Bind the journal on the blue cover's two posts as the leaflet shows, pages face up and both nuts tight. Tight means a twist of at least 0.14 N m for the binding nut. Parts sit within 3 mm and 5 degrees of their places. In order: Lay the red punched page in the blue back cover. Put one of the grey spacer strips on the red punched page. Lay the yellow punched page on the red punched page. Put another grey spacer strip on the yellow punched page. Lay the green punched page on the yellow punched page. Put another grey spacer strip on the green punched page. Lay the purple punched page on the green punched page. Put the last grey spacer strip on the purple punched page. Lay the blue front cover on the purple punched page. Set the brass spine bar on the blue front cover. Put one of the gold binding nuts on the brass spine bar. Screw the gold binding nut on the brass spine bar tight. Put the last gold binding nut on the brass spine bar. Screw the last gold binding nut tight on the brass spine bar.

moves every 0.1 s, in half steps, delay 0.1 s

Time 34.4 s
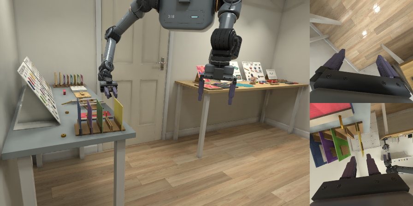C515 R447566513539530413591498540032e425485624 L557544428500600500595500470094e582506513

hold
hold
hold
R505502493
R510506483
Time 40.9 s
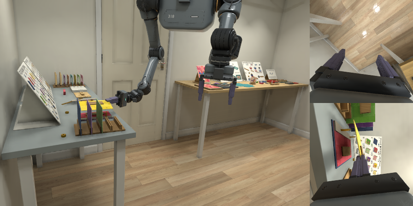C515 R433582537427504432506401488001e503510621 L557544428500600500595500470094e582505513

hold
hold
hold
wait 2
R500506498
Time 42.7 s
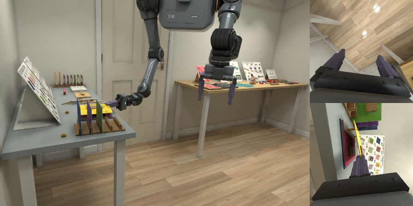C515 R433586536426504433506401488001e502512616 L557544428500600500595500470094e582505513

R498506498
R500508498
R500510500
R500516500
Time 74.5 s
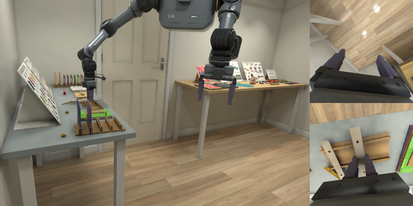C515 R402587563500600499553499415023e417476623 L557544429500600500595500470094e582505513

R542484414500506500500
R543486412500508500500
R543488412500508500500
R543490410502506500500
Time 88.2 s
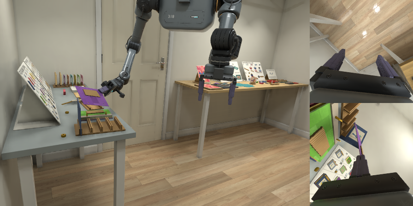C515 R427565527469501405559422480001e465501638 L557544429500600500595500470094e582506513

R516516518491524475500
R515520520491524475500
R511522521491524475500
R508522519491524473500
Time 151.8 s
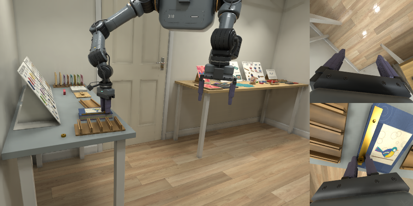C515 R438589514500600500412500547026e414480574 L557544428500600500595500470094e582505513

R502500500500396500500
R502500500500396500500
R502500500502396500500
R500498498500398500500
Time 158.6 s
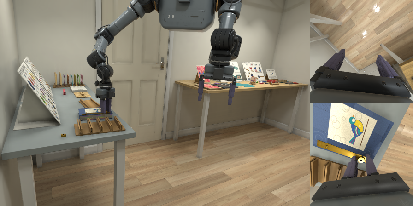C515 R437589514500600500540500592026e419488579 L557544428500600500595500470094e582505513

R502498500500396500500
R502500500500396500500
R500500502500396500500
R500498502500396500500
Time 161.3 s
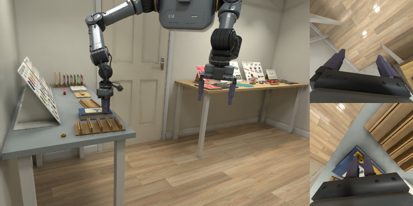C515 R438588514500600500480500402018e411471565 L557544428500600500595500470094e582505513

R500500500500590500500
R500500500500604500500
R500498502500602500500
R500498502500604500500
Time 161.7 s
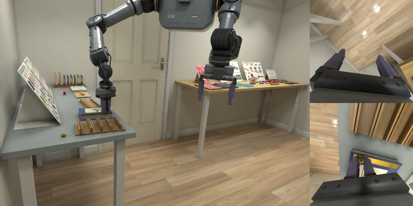C515 R438588514500600501420500440018e412475568 L557544428500600500595500470094e582505513

R498500500500604500500
R498500500500604500500
R500500498500604500500
R500500500500604500500
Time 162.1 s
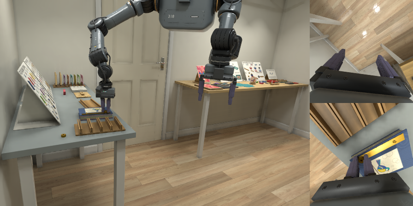C515 R438588514500600501401500515018e414479572 L557544429500600500595500470094e582505513

R500500500500604500500
R500500500500604500500
R500498500500604500500
R500498500500604500500
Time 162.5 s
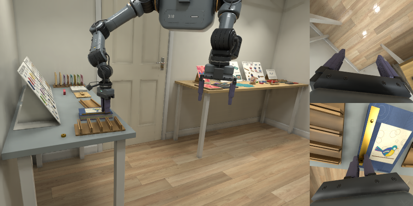C515 R438588514501600500442500582018e415482575 L557544428500600500595500470094e582505513

R500498500500604502500
R500500500500604502500
R502500500500602500500
R502500500500602500500
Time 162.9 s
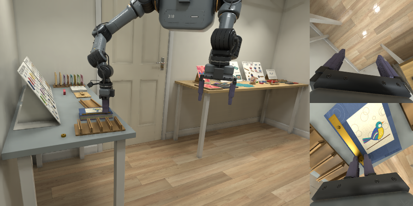C515 R438588514500600500517500599018e418487578 L557544428500600500595500470094e582505513

R500500498500604500500
R500498498500604500500
R500498500500604500500
R500498500500604500500
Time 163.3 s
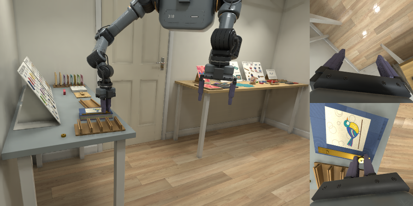C515 R438588514500600500582500557018e422491581 L557544428500600500595500470094e582505513

R500500500500604500500
R498500500500604500500
R498500500500604500500
R498500500500604500500e518518512
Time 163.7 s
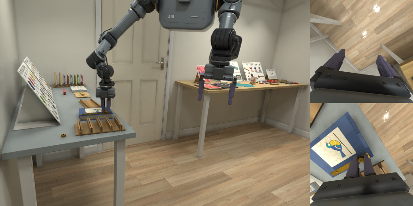C515 R437589515500600500598500480018e426496584 L557544428500600500595500470094e582505513

R502498500500604500500
R502498500500604500500
R502500498500604502500
R500500498500604502500
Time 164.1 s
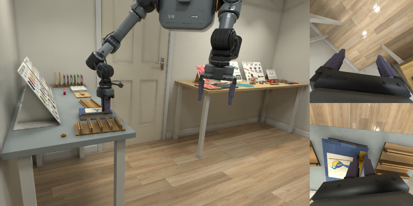C515 R438589514500600500555500416018e432501586 L557544429500600500595500470094e582506513

R500500500500596500515
R500500500500560500508
hold
hold
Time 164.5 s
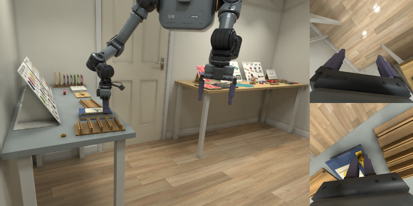C515 R438589514500600501511501401026e437504587 L557544428500600500595500470094e582506513

hold
hold
R500500500500492500500
R500500500500456500500
R500498502500418500500
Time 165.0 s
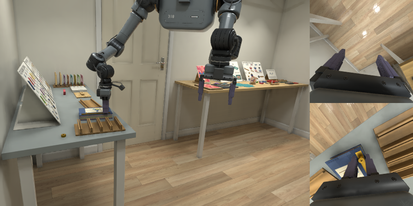C515 R438589514500600501518501402026e435503587 L557544428500600500595500470094e582506513

R498498500500400500500
R500500500500396498500
R500500498500396498500
R500500498500396500500
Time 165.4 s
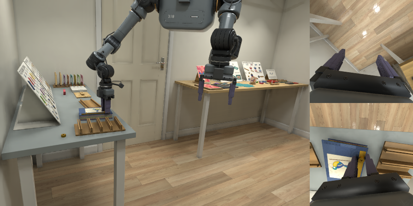C515 R438589515500600500581500441026e428498585 L557544428500600500595500470094e582506513

R500498498500396500500
R502498500500396498500
R500500500500396500500
R498502502500396500500
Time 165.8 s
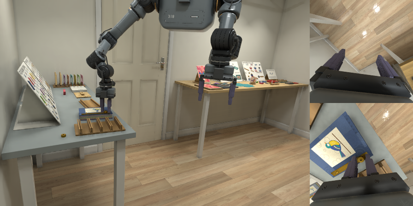C515 R438588514500600500599500517026e423493582 L557544428500600500595500470094e582506513

R500500502500396500500
R500498500500398500500
R500500500500398500500
R500500498500396500500
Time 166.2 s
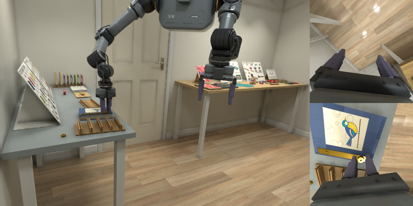C515 R438588514500600500557500582026e419488579 L557544428500600500595500470094e582506513

R500500500500396500500
R500500500500396500500
R498500500500396500500
R498500500500396500500
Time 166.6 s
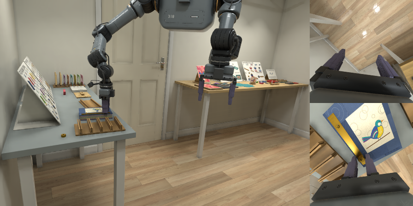C515 R438589514500600500481500598026e416484576 L557544428500600500595500470094e582506513

R500500500500396500500
R500500500502396500500
R500498500502396500500
R500498500500398500500
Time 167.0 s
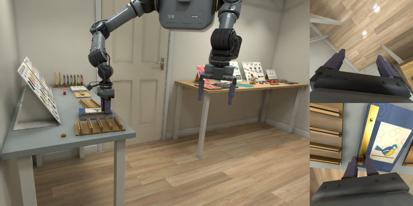C515 R438589514500600501417499555026e414480573 L557544428500600500595500470094e582506513

R500498500500398498500
R500498500500396498500
R502500500500396500500
R502500502500396500500
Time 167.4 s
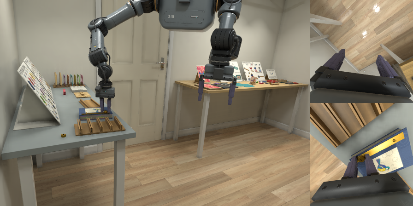C515 R438588514500600501402500480026e413477570 L557544428500600500595500470094e582506513

R502500500500396500500
R498500500500396500500
R500500500500396500500e494478483
R500500500500404500500
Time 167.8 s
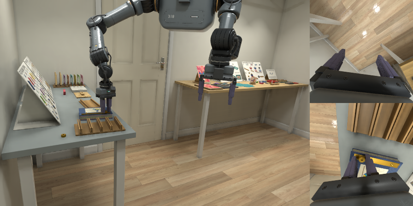C515 R438588515499600500446500416026e412473567 L557544428500600500595500470094e582506513

R500500500500440500500
hold
hold
R500500500500500500474
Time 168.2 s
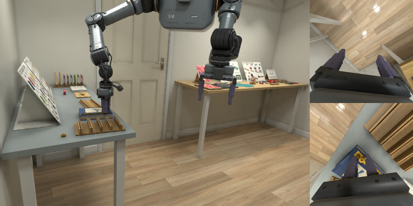C515 R438588515499600500480500402026e411471565 L557544428500600500595500470094e582505513

hold
hold
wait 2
R500500500
hold
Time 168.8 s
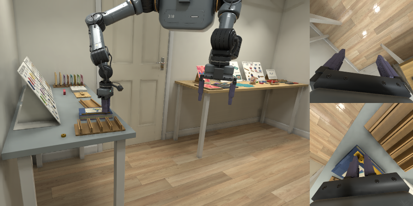C515 R438588515499600500480500402018e411471565 L557544428500600500595500470094e582505513

hold
R500502500500522500500
R500504500500560500500
R500506500500584500500
R500506500500592500500
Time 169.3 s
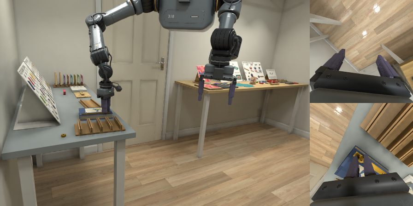C515 R438588514499600500453500412018e412473567 L557544428500600500595500470094e582505513

R500506500500592500500
R500506500500594500500
R500506500500594500500
R500506502500594500500
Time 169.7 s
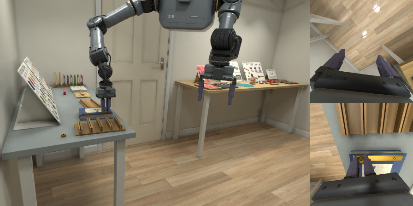C515 R438588514500600501407500464018e413477570 L557544428500600500595500470094e582505513

R502506502498594500500
R502506502500592500500
R502506502500592500500
R502506502500594500500
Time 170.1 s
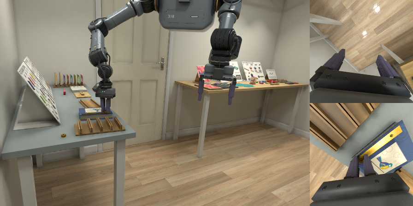C515 R438588514500600501405500532018e414480573 L557544428500600500595500470094e582505513

R502506502500594500500
R502506502500594500500
R502506502500594500500
R504506499500592500500
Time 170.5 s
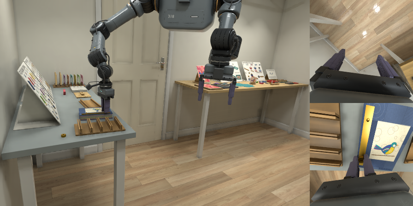C515 R437588514500600500449500586018e416483576 L557544428500600500595500470094e582505513

R504506499500592500500
R504506499500594500500
R504506499500594498500
R504506499500594498500
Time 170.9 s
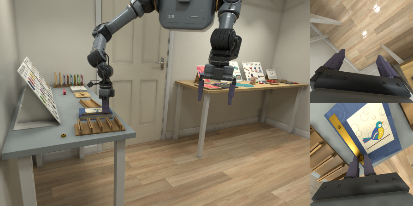C515 R437588514500600500517500599018e419487579 L557544429500600500595500470094e582505513

R504506499500594500500
R504506499500594500500
R502506500500594500500
R502506500500592500500
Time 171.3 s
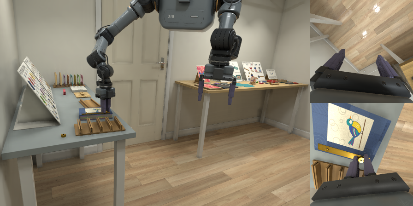C515 R437589514500600500577500564018e422491581 L557544429500600500595500470094e582505513

R502506498500592500500
R502506498498594500500
R502506498498594500500
R502506500500594500500
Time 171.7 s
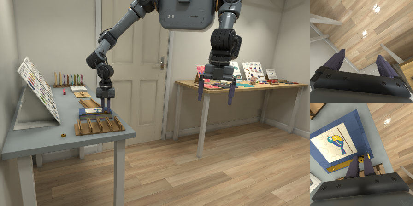C515 R437589515499600500600501499018e426496584 L557544429500600500595500470094e582505513

R502506500500592500500
R502504500500570500500
R502506500500546500500
R502506500500534500500
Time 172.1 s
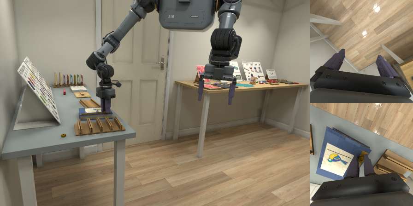C515 R438589515499600500583501445018e430500585 L557544428500600500595500470094e582505513

R502506500498530500500
R500506500498522500500
R500506500500514498500
R502504500500512500500
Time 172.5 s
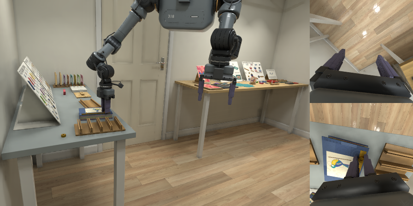C515 R438589515499600500571500430018e432501586 L557544428500600500595500470094e582505513

R502506500500512500500
R502506500500510500500
R502506500500510500500
R502504500500512500500
